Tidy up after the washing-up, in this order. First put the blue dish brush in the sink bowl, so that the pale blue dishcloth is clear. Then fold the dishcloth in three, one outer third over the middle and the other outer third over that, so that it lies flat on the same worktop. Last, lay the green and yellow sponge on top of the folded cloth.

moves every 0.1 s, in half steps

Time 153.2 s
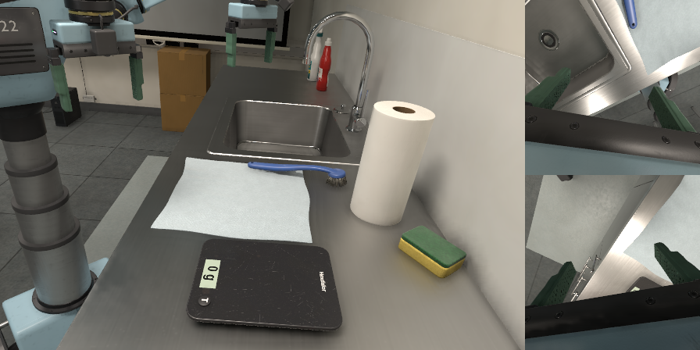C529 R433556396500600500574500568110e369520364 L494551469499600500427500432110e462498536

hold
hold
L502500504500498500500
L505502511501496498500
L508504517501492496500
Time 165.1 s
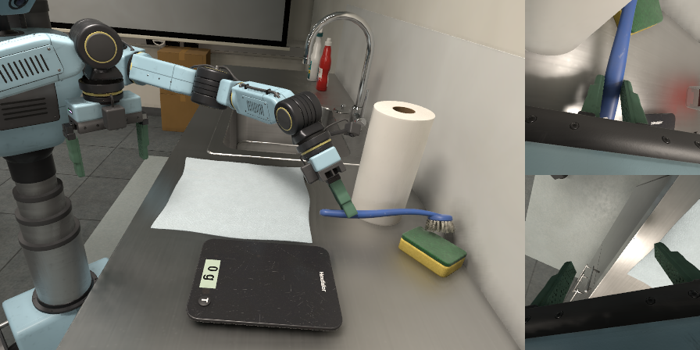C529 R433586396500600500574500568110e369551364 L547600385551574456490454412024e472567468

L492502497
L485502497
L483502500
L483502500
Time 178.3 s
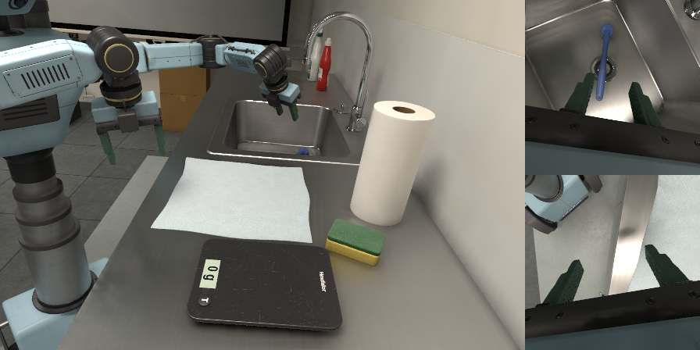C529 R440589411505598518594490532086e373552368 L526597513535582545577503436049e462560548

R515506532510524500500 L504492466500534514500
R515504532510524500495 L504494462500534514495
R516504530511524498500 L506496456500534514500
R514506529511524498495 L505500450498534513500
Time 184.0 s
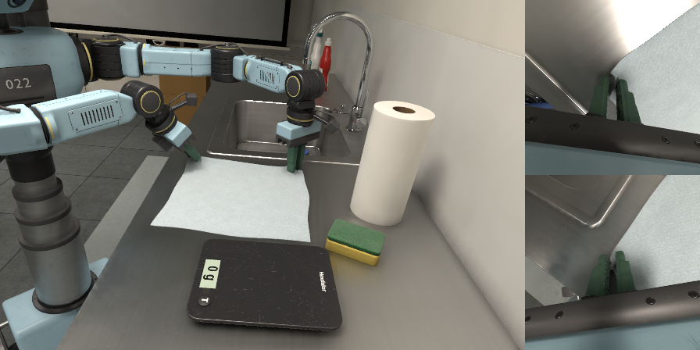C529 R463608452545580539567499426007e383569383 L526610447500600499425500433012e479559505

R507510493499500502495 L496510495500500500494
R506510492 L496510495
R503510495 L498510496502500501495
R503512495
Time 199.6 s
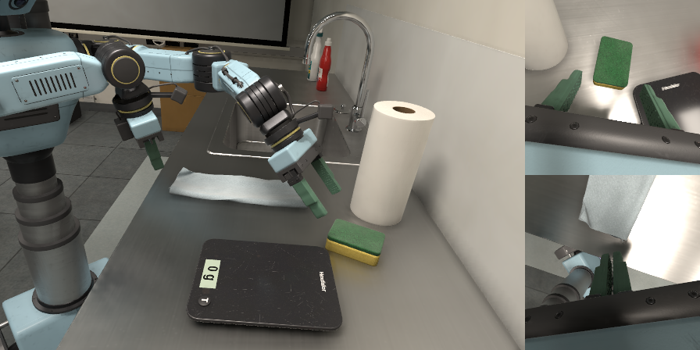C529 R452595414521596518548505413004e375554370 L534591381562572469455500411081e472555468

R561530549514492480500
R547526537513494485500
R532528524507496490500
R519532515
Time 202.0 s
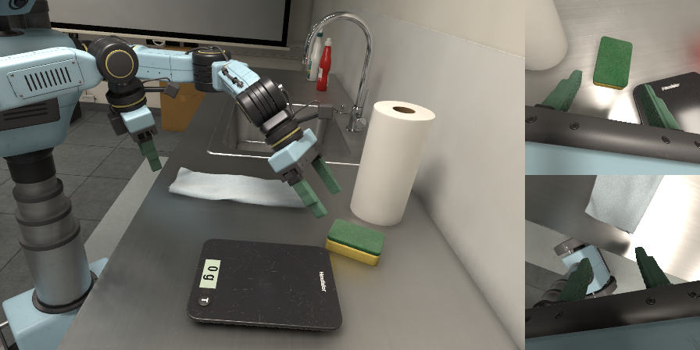C529 R444592413517597514550504414061e372551367 L534591381562572468455500411081e472555468

R430464421483502522500
R433464425483502522500
R446470441485502519500
R462480460489500512500
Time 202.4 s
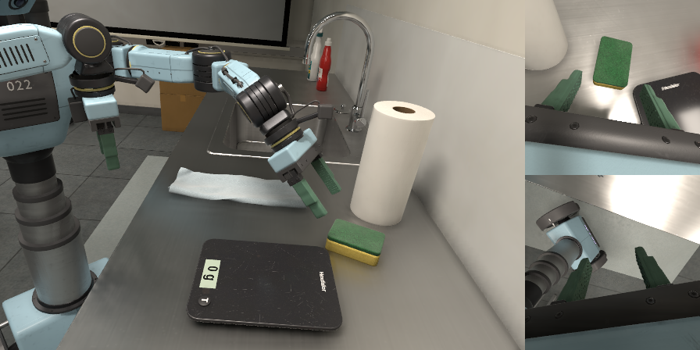C529 R430584397503600502549500413061e365544361 L534591381562572468455500411081e472555468

R481490478494500508500
hold
R500502500
hold
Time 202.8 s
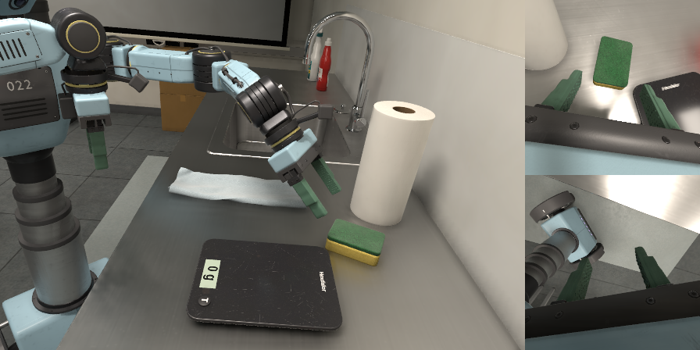C529 R427583395500600500549500413061e363542360 L534592381562572468455500411081e472555468

L503502499
L518518491
L533536484
L536548483501500498500
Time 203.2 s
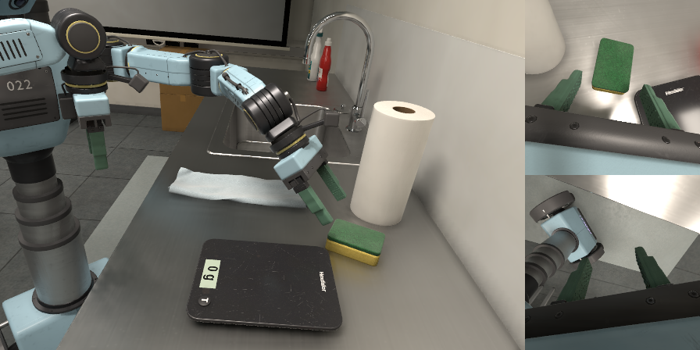C529 R427583395500600500549500413061e364542360 L537594380562572468455500411081e470558463

L529546486
L521544490
L515542493
L507526497
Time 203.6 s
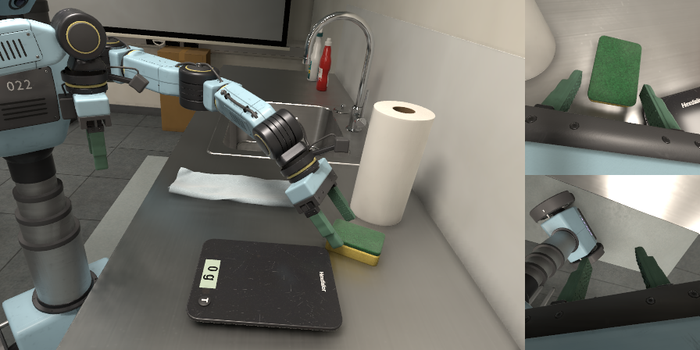C529 R427583395500600500549500413061e364542360 L543605377562572469455500411081e465564455

hold
L502498501
L500498500500500500466
hold
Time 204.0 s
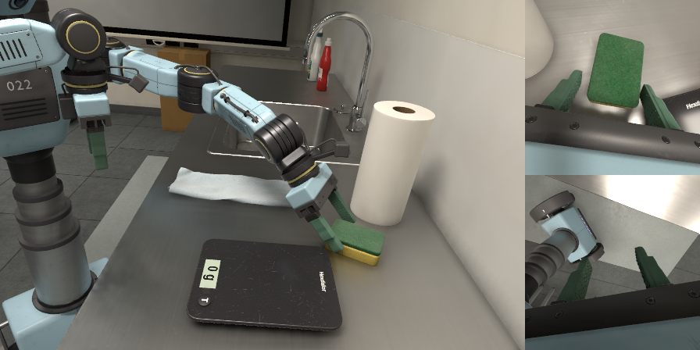C529 R427583395500600500549500413061e364542360 L543606377562572469455500411079e465564454

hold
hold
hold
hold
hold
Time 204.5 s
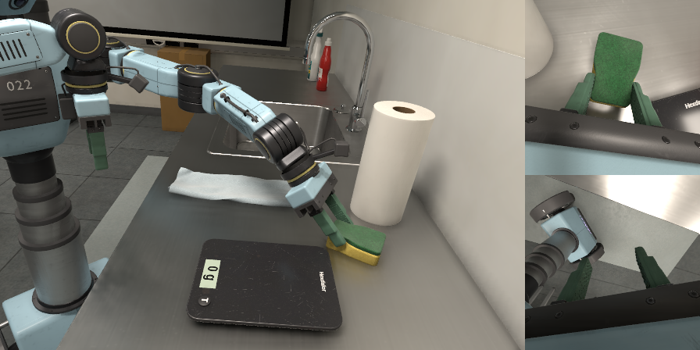C529 R427583395500600500549500413061e364542360 L543606377562572469455500411048e465564454

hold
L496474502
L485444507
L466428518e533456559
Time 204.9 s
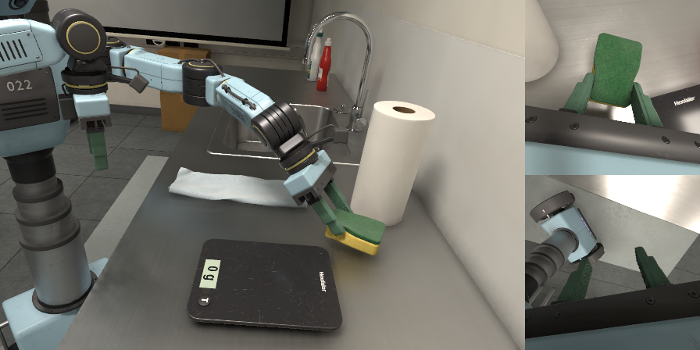C529 R427583395500600500549500413061e364542360 L541598378562572469455500411052e467561458

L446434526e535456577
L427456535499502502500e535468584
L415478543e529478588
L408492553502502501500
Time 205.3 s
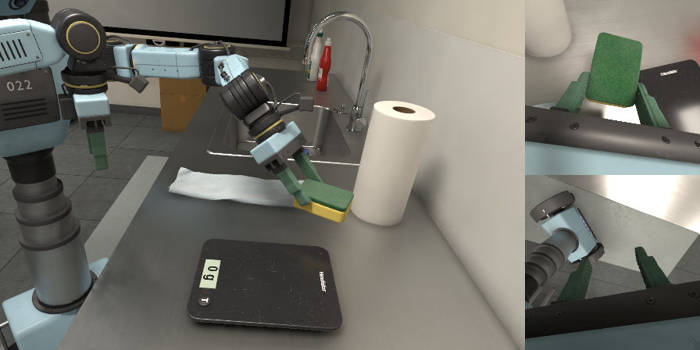C529 R427583395500600500549500413061e364543360 L524590386562571467454500411062e475554475

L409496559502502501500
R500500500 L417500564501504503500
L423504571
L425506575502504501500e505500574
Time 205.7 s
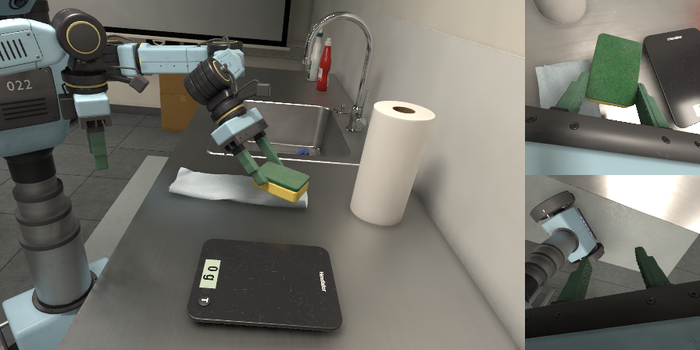C529 R427583395500600500549500413061e364542360 L506589401561572466451500413055e478553493

L426508576502504501500e501496573
L431516572501504503500
L439526565501504503500
L453546548
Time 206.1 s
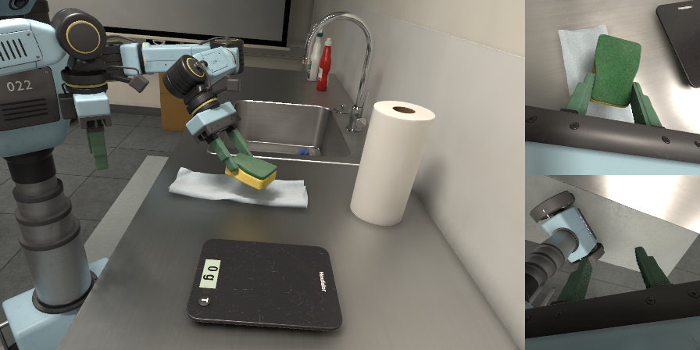C529 R427583395500600500549500413061e364543360 L492593416560572464449499414048e478554508

L471564529
L487562513
L494548505
L496528502
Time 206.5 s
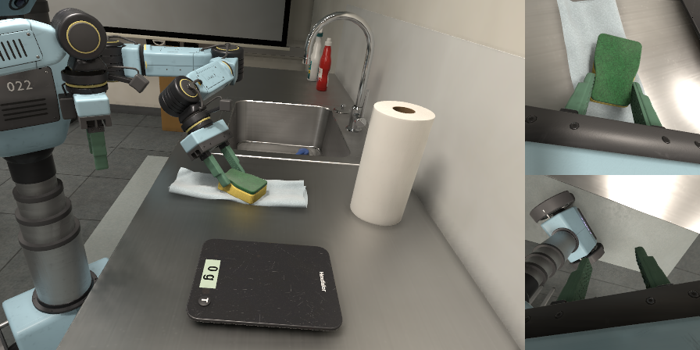C529 R427583395500600500549500413061e364543360 L489605419559572464449500414048e478560511

hold
hold
hold
L501502498500500500535
hold
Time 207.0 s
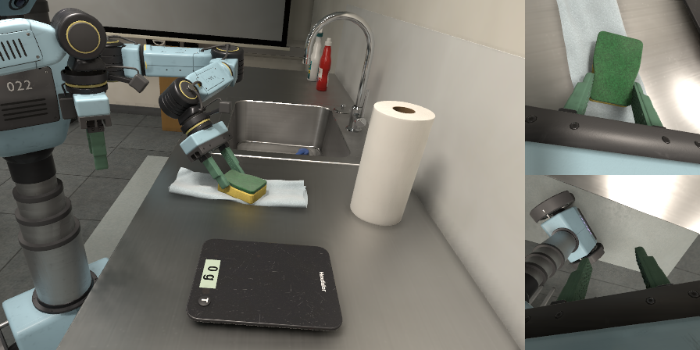C529 R427583395500600500549500413061e364543360 L489605419560572464449500414050e478560510

L500500500
hold
hold
hold
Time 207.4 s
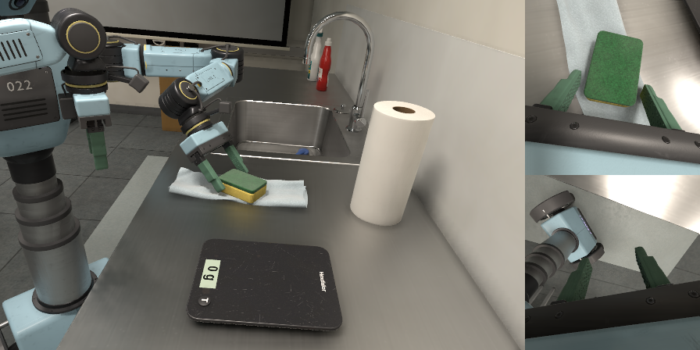C529 R427583395500600500549500413061e364543360 L489605419559572464449500414083e478560510

L499488502
L492464504e499480504
L484440509e498470506
L480424511e497466505
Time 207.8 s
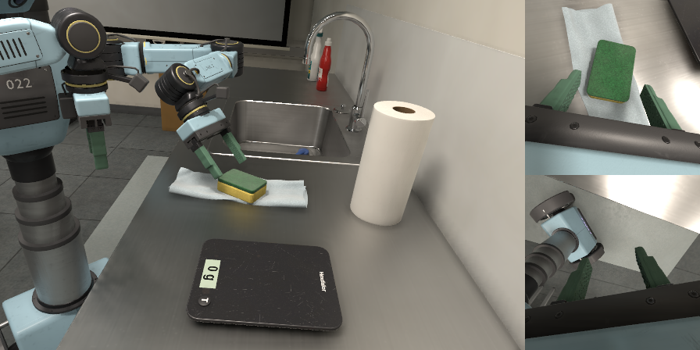C529 R427583395500600500549500413061e364542360 L487596421560572464449500414083e478556511

L477416513e495464504
L475408515
L475412515
L480430511
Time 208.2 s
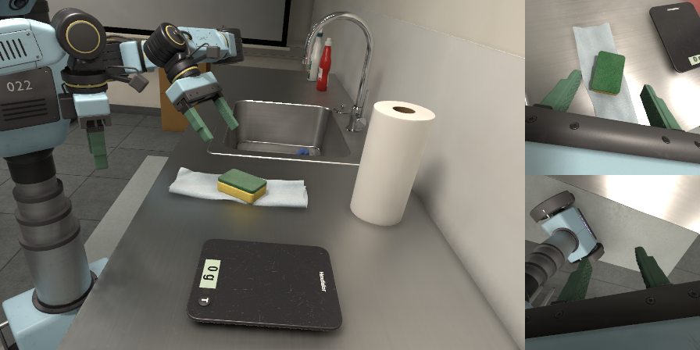C529 R427583395500600500549500413061e364543360 L482579423560572464449500414083e477549512

L488456507
L496482502
hold
L500500500
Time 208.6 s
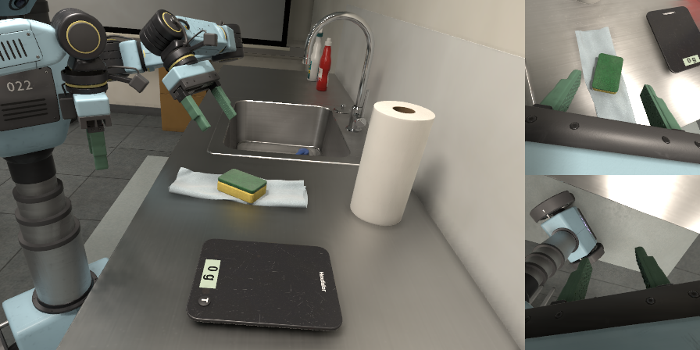C529 R427583395500600500549500413061e364543360 L481573424560572464449500414083e476546512

hold
hold
hold
hold
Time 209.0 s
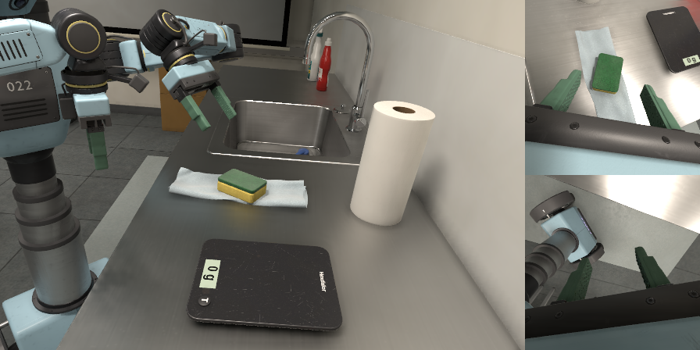C529 R427583395500600500549500413061e364543360 L481573424560572464449500414083e476546512

hold
hold
hold
hold
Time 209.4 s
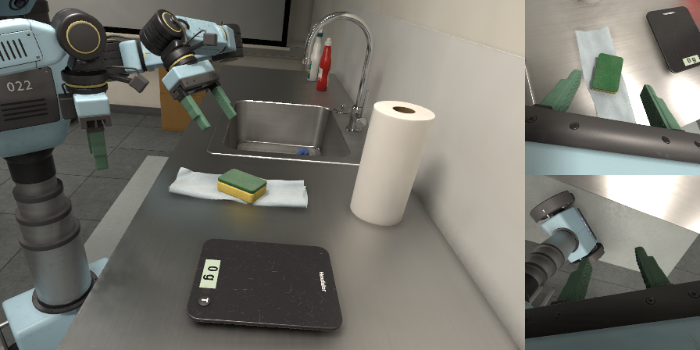C529 R427583395500600500549500413061e364543360 L481573424560572464449500414083e476546512

done
